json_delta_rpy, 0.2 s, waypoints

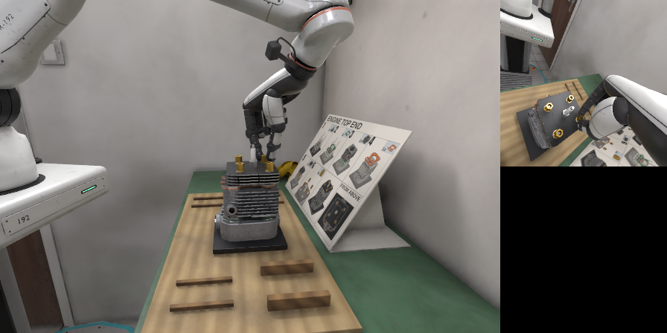R 607 187 1003, 0 -1 -100, -77 64 0, 0, tips 15 51 176, 24 79 178, 9 63 90, -14 59 81, -31 59 73. Base. Camera 686 -410 1144, -18 94 -28, 98 18 -1

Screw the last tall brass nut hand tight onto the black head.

{"arm": {"position": {"x": 1.5, "y": 0.7, "z": 1.0}, "rotation": {"roll": 0.1, "pitch": -0.3, "yaw": -0.2}, "thumb": {"thumb_x": 0.0, "thumb_y": -1.0, "thumb_z": 0.0}, "index": {"index_x": 0.0, "index_y": 1.0, "index_z": 0.0}, "middle": {"middle_x": 0.0, "middle_y": -0.3, "middle_z": 3.6}, "ring": {"ring_x": 0.3, "ring_y": -1.6, "ring_z": 1.2}, "little": {"little_x": 0.1, "little_y": -1.0, "little_z": 2.2}}}
